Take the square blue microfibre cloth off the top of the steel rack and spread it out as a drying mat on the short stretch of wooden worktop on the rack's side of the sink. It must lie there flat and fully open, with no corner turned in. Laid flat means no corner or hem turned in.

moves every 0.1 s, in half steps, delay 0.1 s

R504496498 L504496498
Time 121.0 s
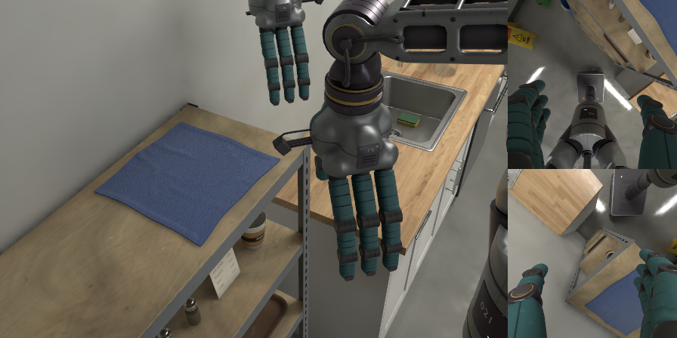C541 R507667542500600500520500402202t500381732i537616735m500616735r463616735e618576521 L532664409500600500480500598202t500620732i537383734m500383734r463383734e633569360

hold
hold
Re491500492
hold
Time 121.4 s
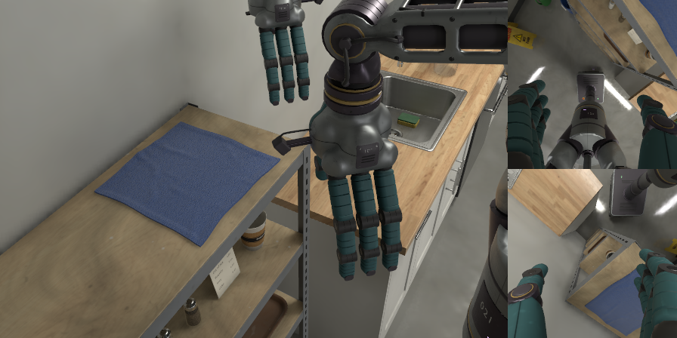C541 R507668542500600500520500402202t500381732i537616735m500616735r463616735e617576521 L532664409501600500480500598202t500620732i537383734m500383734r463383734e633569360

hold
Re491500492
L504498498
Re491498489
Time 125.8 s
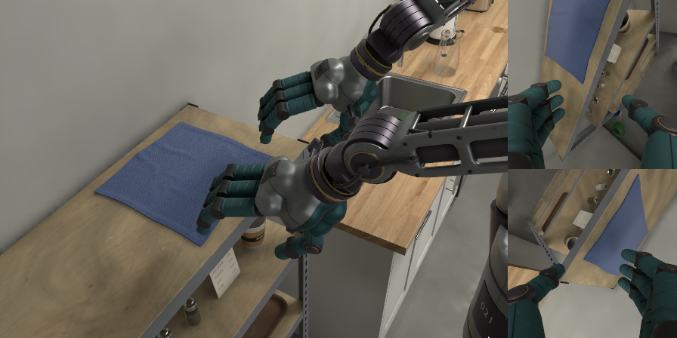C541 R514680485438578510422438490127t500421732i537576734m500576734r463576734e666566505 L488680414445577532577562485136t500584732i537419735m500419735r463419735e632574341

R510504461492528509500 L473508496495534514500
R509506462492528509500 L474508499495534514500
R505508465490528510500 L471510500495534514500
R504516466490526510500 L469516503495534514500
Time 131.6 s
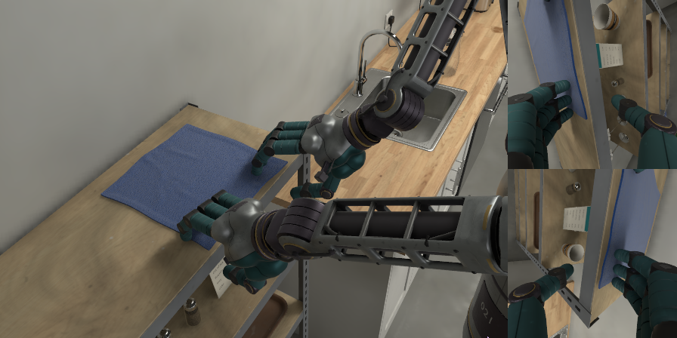C541 R506707482434570526435429526089t500443732i537560735m500560735r463559735e626570514 L469707427450570551549571450090t500558732i537439734m500440734r463441735e599599328

R508496496t500505500i500493500m500493500r500492500 L509496494t500495500i500507500m500499500r500505500
R508494496t500501500i500499500m500499500r500499500 L511496495t500495500i500505500m500499500r500505500
R508494496t500506499i500496500m500496500r500497500 L509496497t500495500i500499500r500508500
R506494495t500503500r500497500 L508494498t500495500i500499500r500505500
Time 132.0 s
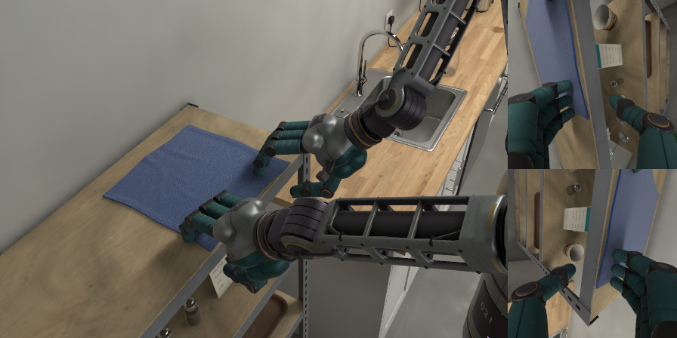C541 R507706482434570526435429526081t500447732i537556735m500557735r463556735e627570514 L470707426450570551549571450084t500553732i537444735m500441734r463445735e600599328

R506494495t500505500i500492500m500492500r500491500 L508494498t500495500r500508500
R506494495t500505500i500488500m500488500r500488500 L508494498t500495500r500506500
R508494496t500505499i500497499m500497499r500498499 L507494497t500494500r500508500
R508494496t500512498i500495499m500495499r500495499 L508494496r500506499
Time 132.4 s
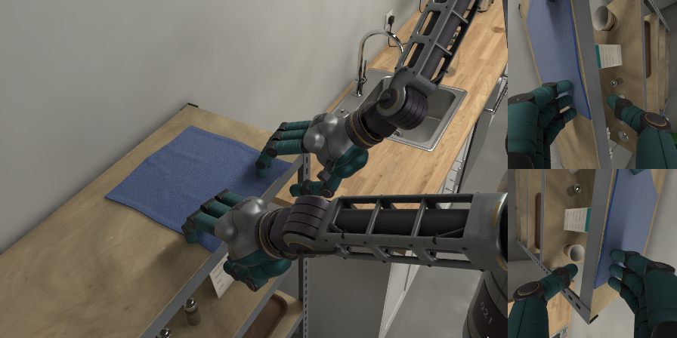C541 R507705481434570526435429526069t500452732i537550735m500550735r463550735e628570513 L471706426450570551549571450078t500547732i537443735m500441734r463449735e601598328

R508496496t500504500i500495499m500495499r500495499 L508494496t500494500r500509499
R505494496t500503501i500489500m500489500r500489500 L507492497r500506499
R505494496t500501500i500498500m500498500r500498500 L507492497t500495500r500508500
R507494497t500509498i500496499m500496499r500496499 L507492497t500496499i500503500m500503500r500502499
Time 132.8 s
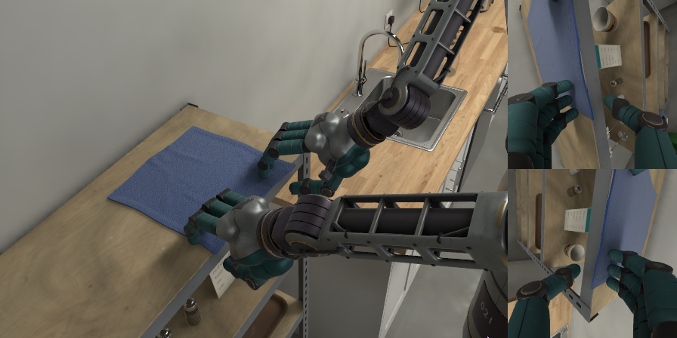C541 R508704480434570526435429526059t500458732i537545735m500545735r463545735e629569513 L472705426450570551549571450072t500541732i537443735m500441734r463454735e602597327

R508494496t500504500i500496500m500496500r500496500 L507492497t500492498i500506500m500506500r500504499
R508492496t500503501i500490500m500490500r500490500 L507492497t500496500i500505500m500505500r500505500
Rt500502501i500489500m500489500r500489500 L509492497t500496500i500508500m500508500r500510500
R507494497t500503501i500489500m500489500r500489500 L509492497t500498501i500512500m500512500r500511500
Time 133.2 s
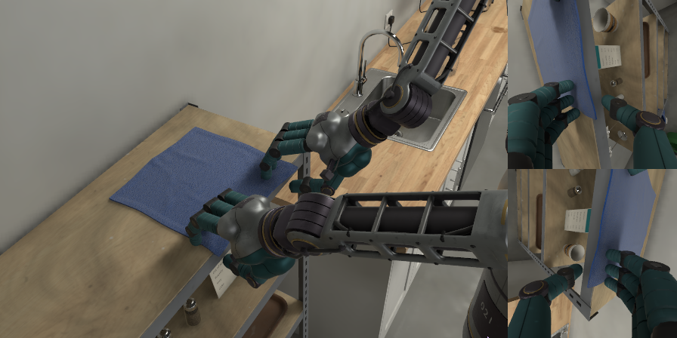C541 R509704480434570526435429526049t500463731i537540735m500540735r463540735e630569512 L473704426450570551549571450062t500535731i537448735m500446735r463458735e603597327

R508496496t500504501i500493500m500493500r500493500 L507494497t500496501i500512500m500512500r500512500
R508496496t500504501i500494500m500494500r500494500 L507496497t500496500i500512500m500512500r500506500
R507498497t500505500i500493499m500494499r500493499 L507496497t500495500i500512500m500512500r500501499
R505496496t500506499i500493499m500493499r500493499 L508496496t500496500i500512500m500512500r500500499
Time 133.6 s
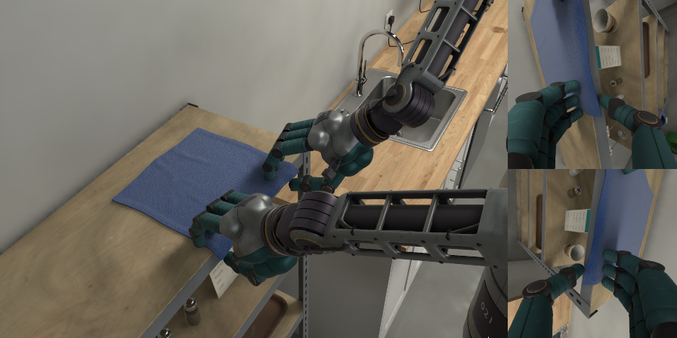C541 R509702479434570526435429526040t500466732i537535735m500535735r463535735e632568511 L474703425450570551549571450046t500532732i537460735m500458735r463465736e604596327

R508496496t500506499i500493499m500493499r500493499 L508494496t500495500i500513500m500512500
R508496496t500505500i500493500 L509494497t500496500i500512499m500512500
R508496496t500505500i500494499m500494499r500494499 L509496497t500492498i500505498m500503499r500505499
R508496496t500504500i500493499m500494500r500494500 L509498497t500485495i500508497m500506497r500511498
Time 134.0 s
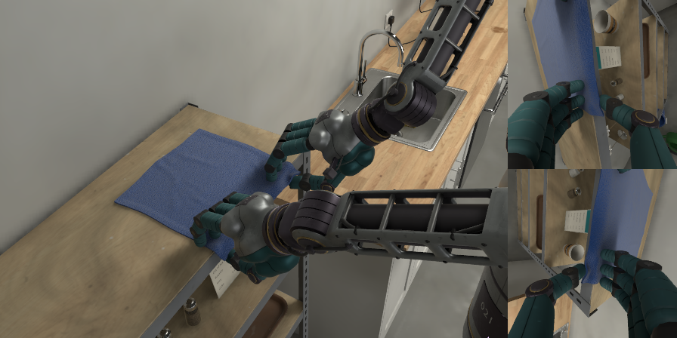C541 R510702478434570526435429526028t500473732i537530736m500530735r463530735e633568511 L475702425450570551549571450028t500527732i537471736m500471735r463466735e605596326

R506496495t500505500i500493499m500492500r500492500 L507498497t500480492i500510496m500509496r500514497
R505496496t500504500m500495500r500494500 L507494497t500485494
R507496497t500505500i500494499m500493499r500493499 L507494497t500490496i500509497m500508498r500507498
R508494496t500504500i500494499m500493499r500492499 L508494496t500495499i500507498m500506499r500505499
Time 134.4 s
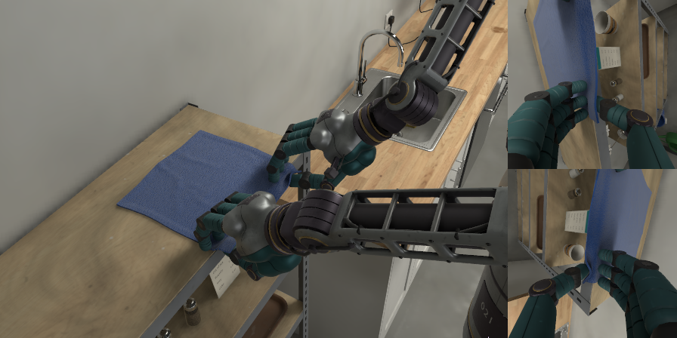C541 R511701478434570526435429526019t500478732i537525735m500525735r463525736e634568510 L475701425450570551549571450004t500509725i537477733m500477732r463478732e606595326

R508492496t500505500i500494499 L508492496i500506499r500505499
R508492496t500505500i500495500m500494499r500493499 L508492496t500496500i500506500m500506499
R507494497t500505500i500495500m500494499r500493499 L507492497t500495499i500505500m500507499r500504500
Rt500505500i500496500m500494500r500493499 Li500504499
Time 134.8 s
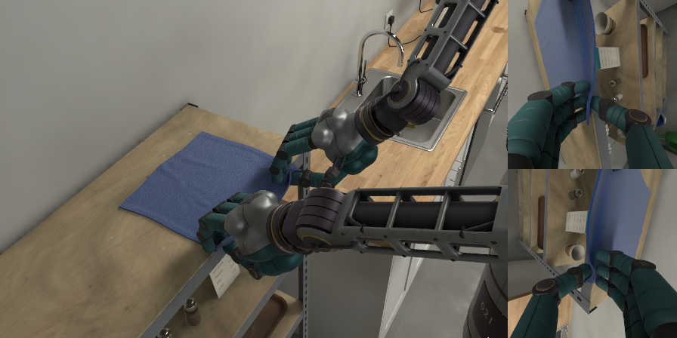C541 R511700477434570526435429526008t500483732i537519735m500519735r463519735e635567510 L476700424450570551549571450002t500507726i537482732m500478733r463482731e607594326

Rt500505500i500495500m500495500 Lt500494498i500505499m500509498r500503500
Rt500505500i500495500m500494500r500498499 Lt500493498r500503500
Rt500503499i500495500m500498499 Li500504499
Rt500501499i500494500 Lt500492497i500503499m500510497r500503499
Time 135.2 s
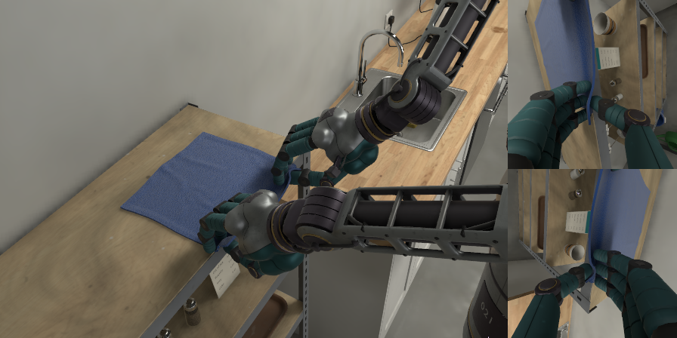C541 R511699477434570526435429526004t500486733i537514735m500518736r463517735e636567510 L476700424450570551549571450001t500507727i537486732m500478734r463485732e607594326

Ri500494500 Li500503499m500511497r500504499
Ri500494500 Li500503499
Rt500505498i500497499m500496499r500497499 Lt500492496
Rt500512495i500495497m500492497r500494498 Li500503499m500512496
Rt500519491i500492495m500489495r500490496
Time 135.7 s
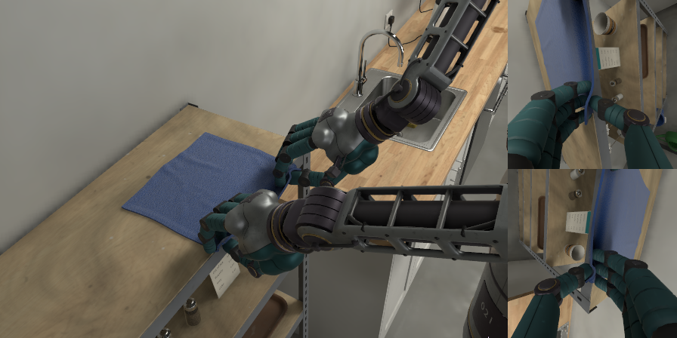C541 R512699477434570526435429526005t500485732i537509736m500519735r463518735e636567510 L476700424450570551549571450001t500506727i537488731m500477735r463486732e607594326

Rt500520491i500491496m500487495r500489496
Ri500493497
hold
hold
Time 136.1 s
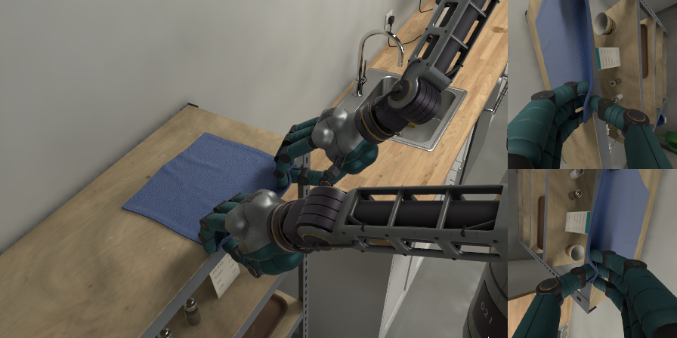C541 R511699477434570526435429526002t500490731i537504732m500520735r463514733e636567510 L476700424450570551549571450001t500506727i537488731m500478735r463486732e607594326

hold
hold
hold
hold
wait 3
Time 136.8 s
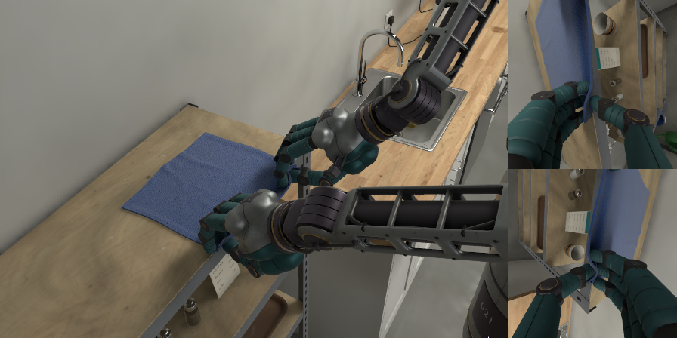C541 R511699477434570526435429526002t500490731i537504732m500520735r463513733e636567510 L476700424450570551549571450000t500506727i537488731m500478735r463486732e607594326

hold
hold
hold
hold
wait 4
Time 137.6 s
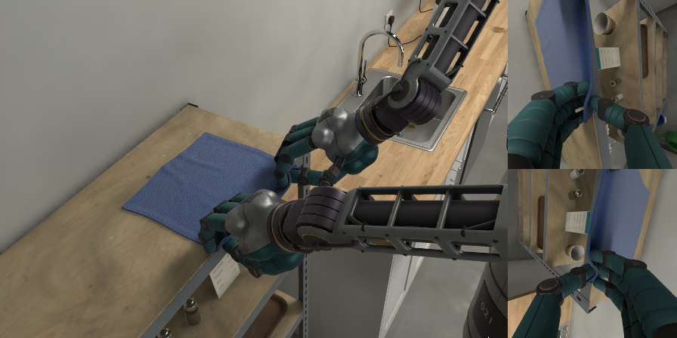C541 R511699477434570526435429526002t500490731i537504732m500520735r463513733e636567510 L476700424450570551549571450000t500506727i537488731m500477735r463486732e607594326

hold
hold
hold
R506480499 L504478498
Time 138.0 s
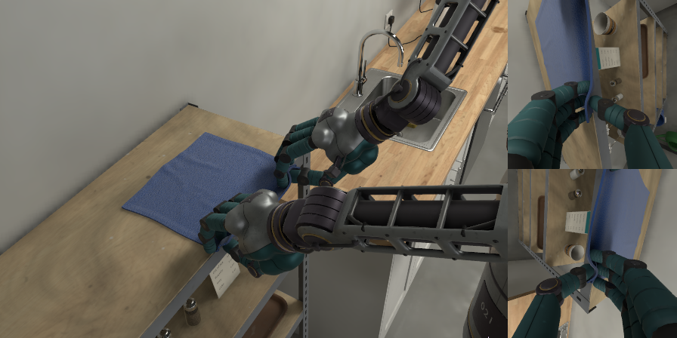C541 R511699477434570526435429526002t500490731i537504732m500520735r463513733e636567510 L476700424450570551549571450000t500506727i537488731m500477735r463486732e607594326

R506456495 L507454497
R512424493499500502500e570486468 L514422497
R519406496e593486460 L522402500501500503500t500491496i500502500r500501500
R530400509502500504500e613490456 L534398514502500504500
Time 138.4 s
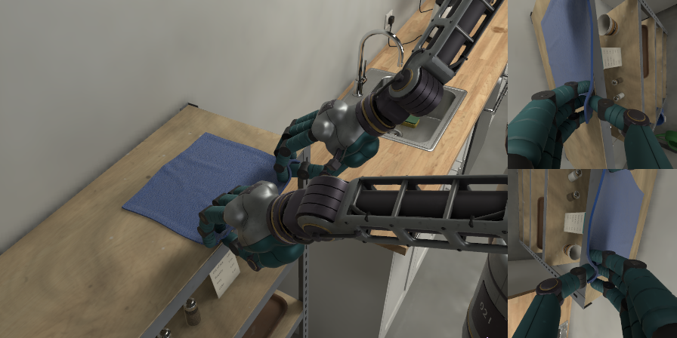C541 R511692476434570526435429526002t500490731i537503732m500520735r463507731e645565506 L477692424450570551549571450000t500506727i537489731m500477735r463489731e611591326

R539404522503500507500 L541404525504498505500r500501500
R545414541504498508500 L548414543505498506500m500513496
R551422552503498509500 L552420555507498507500i500502499r500501500
R559426560503498509500 L557426561509498508500
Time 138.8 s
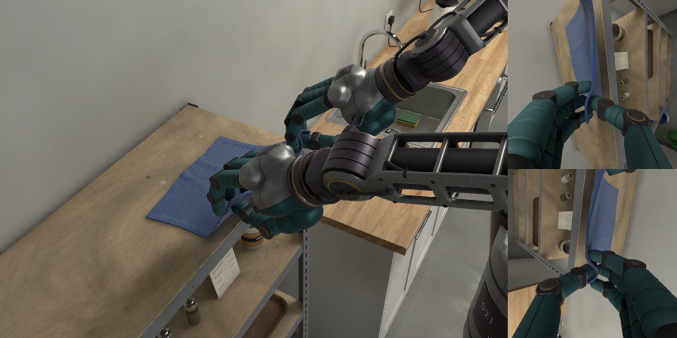C541 R519672479430567526437426524002t500490731i537501731m500521735r463507731e672565496 L485672428447567552547574453000t500506727i537490731m500477735r463489731e623583328

R562426562505498511500 L562424562509498508500
R564426563507498512500 L565424561509498508500t500491496
R564428563507500512500 L564424563509498508500
R563430567505502511500 L564430566509498508500i500501500
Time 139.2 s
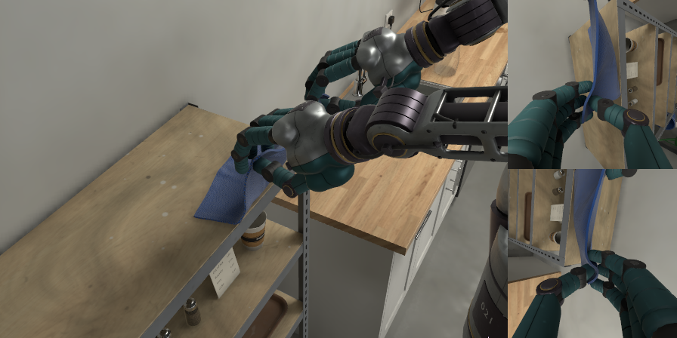C541 R531657491424560525443420520002t500491731i537501731m500521735r463507731e701575496 L497657440442560554544580458000t500506727i537490731m500477735r463490731e637575333

R562436572506502509500m500484495 L562436572509500508500r500501500
R558454581507504507500i500498499 L558454581507502507500m500514496
R556474592505506506500t500516492 L556474592504504505500t500491496e510490521
R553492597505508503500 L553492599503506502500i500502500e489494519
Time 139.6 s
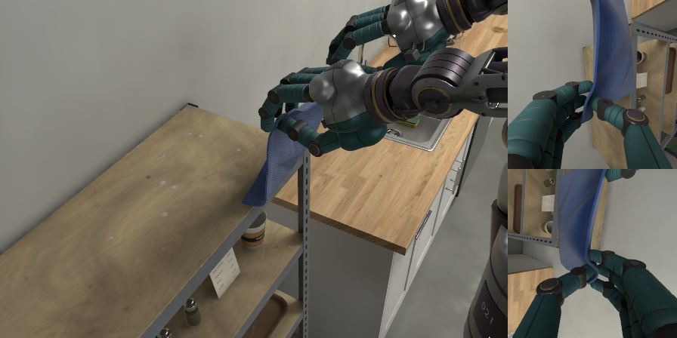C541 R544644506419554525449416517002t500491731i537501731m500521736r463507731e723590502 L510644455438554557539584464000t500505727i537491731m500477735r463491731e650570340

R550504600503510502500e552552509 L549506602503508502500e479496524
R548510600503512499500 L548512603503508502500t500490496m500515495r500501500e473496532
R549514602503512499500 L550516600502508501500e474496538
R550514600503512499500 L550516600502508501500e473494542
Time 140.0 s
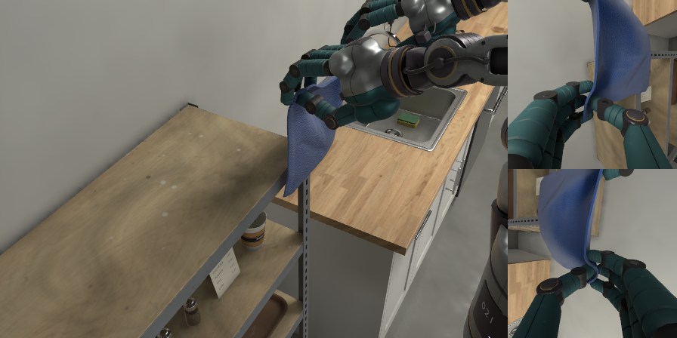C541 R554645526419551528452414518002t500491731i537501731m500521736r463507731e736603508 L520645476439552560537586463000t500505728i537492731m500477736r463491731e647568346

R552514601504512501500 L551516598502508501500t500490495i500502499m500516495r500501500e468496543
R550512600504512501500 L551514598502508501500e465498544
R550512600503512499500 L550514597502506501500e467500548
R549514599503512499500 L547516598502506501500t500489495i500501500r500501500e465500554
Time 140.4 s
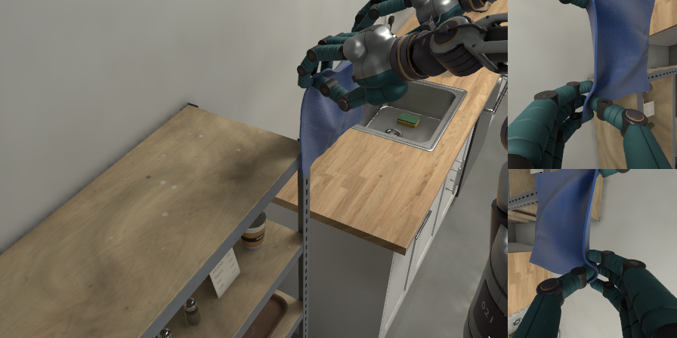C541 R564649548420550532454413520002t500491731i537500731m500521736r463507731e744615510 L530649497442551563534586462000t500505728i537493731m500477736r463492731e641567355

R546520599503512499500r500499500 L543522597503508499500
R537532598 L535532594
R528544594504510498500 L525544590503506502500i500501500
R518556590t500516492e495492504 L517556589
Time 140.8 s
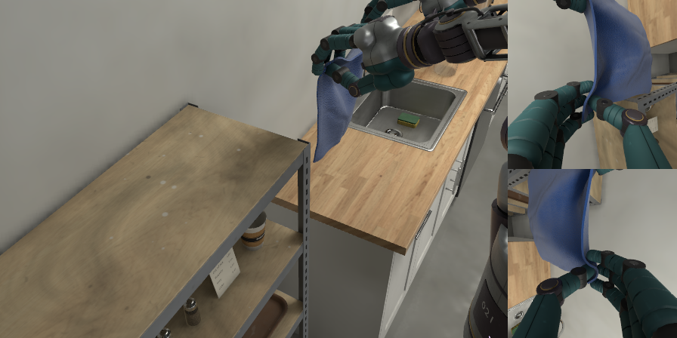C541 R573654568420549535456413522002t500491731i537500731m500521736r463506731e750625512 L539654518444551565533586461000t500505728i537493731m500477736r463493731e632568367

R513564584e489486509 L508566583502504501500
R509568582501508498500e484482513 L505570578503504499500m500517495r500501500
R509570582e477476516 L503572577t500489495i500501500
R509570579502508497500e474476524 L504572575m500517494
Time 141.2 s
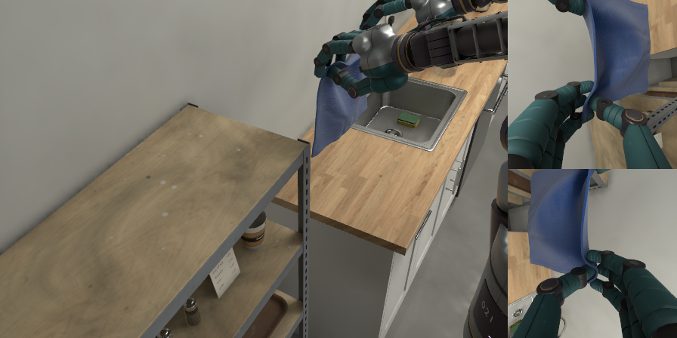C541 R576669587421549537456413523002t500491731i537500731m500521736r463506731e749627517 L542668536445551567532586460000t500505728i537494731m500476736r463493731e616574382

R509570579504508498500e471476528 L506572577502504501500m500517494
R508570581 L505572578t500488494i500502499m500518494
R509570582501506498500 L503576577502504501500
R509570582501506498500 L503576577
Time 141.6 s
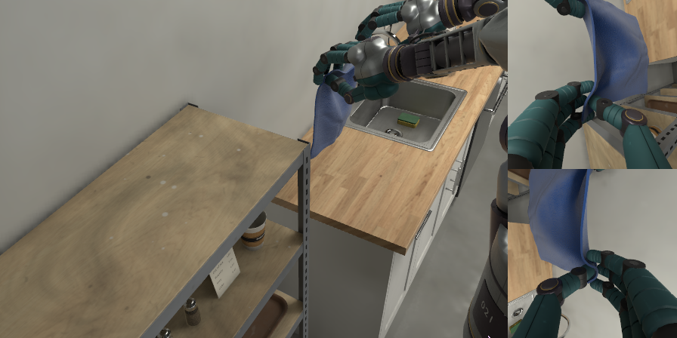C541 R577685604422549539457413523002t500491731i537500731m500521736r463506731e745628525 L543684554446551568531586460000t500505729i537494731m500477737r463494731e602585398

R511570583e471506550 L501574576i500501500e445572581
R512568581502506497500e473520557 L502574574502502501500e453572582
R512568581e476536559 L504574575502504501500e461574582
R509568582501508498500e476542559 L504574575r500501500e463578582
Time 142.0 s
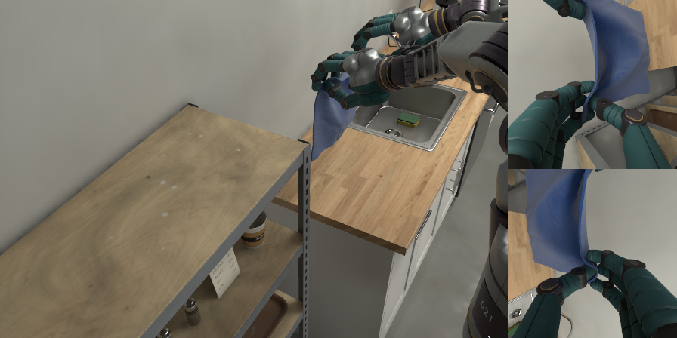C541 R577701621422549540457413524002t500491731i537500731m500521736r463506731e741632536 L544700571447551568531586459000t500505729i537495731m500477737r463494731e592598415

R509570582e476548559 L502576574e469582581
R509568582e476552559 L504574575502502501500e476584581
R511568583501506496500 L501574576502504501500e482586580
R510568584 L503574577e487588579
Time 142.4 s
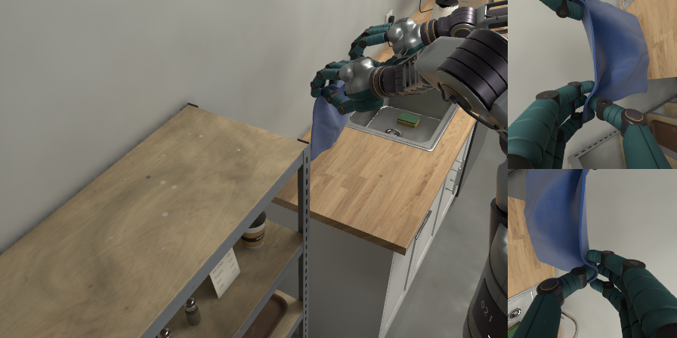C541 R579717638423549542458413524002t500491731i537500731m500522736r463506731e737641548 L545716588448551569530586459000t500505729i537495731m500477737r463494731e588613432

R510568584 L501574573e499584582
R508568583501506498500 L502574574504502501500e511582583
R510566584 L502574574
R514562582 L503570570502504501500
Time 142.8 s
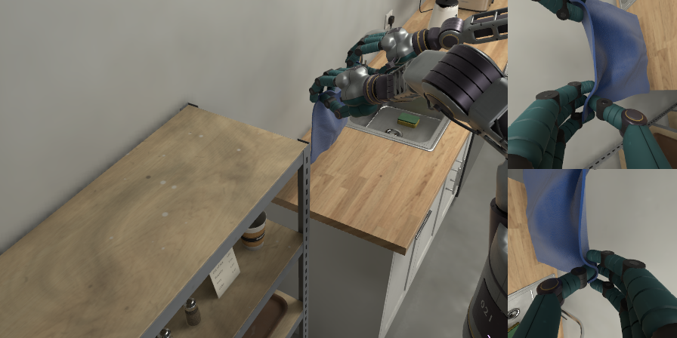C541 R579734655424549543458413526002t500491731i537500731m500522736r463506731e731649558 L546732605450551570529586459000t500505729i537495731m500477737r463494731e589628449

R513556577 L502562564
R511542561503506499500e474552531 L502546550
R508526542e470506526 L501532530
R507508522e476478517 L496514509
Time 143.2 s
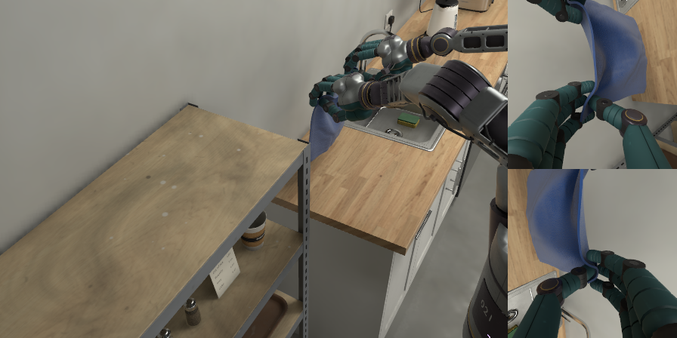C541 R580748670425550543458413526002t500492731i537500731m500522736r463506731e730673565 L547747620451551571529586458000t500504729i537495731m500477737r463495731e593644462

L495502497
R506492502
hold
hold
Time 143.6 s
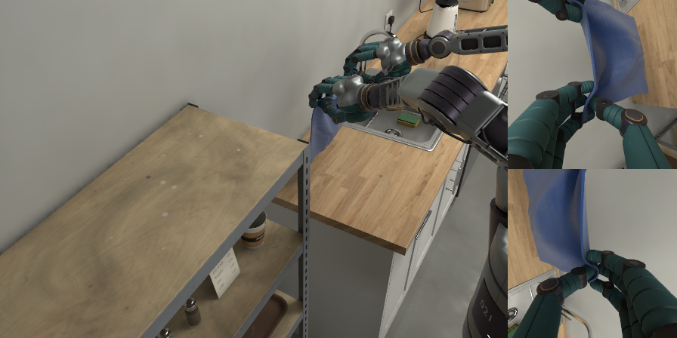C541 R581749672425549545458413526002t500492731i537500731m500522736r463506731e728670566 L547749622451550571528587459000t500504729i537495731m500477737r463495731e593647463

hold
R503496499
R504494498 L498496492
hold
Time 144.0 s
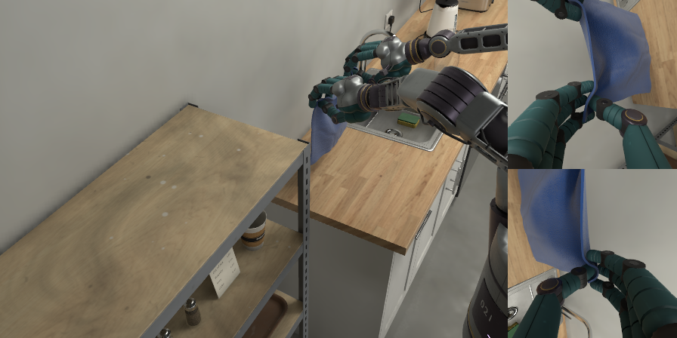C541 R581749673426550545458413526002t500492731i537500731m500522736r463506731e728669566 L547749622451550571528587459000t500504729i537495731m500477737r463495731e593647463

hold
hold
hold
hold
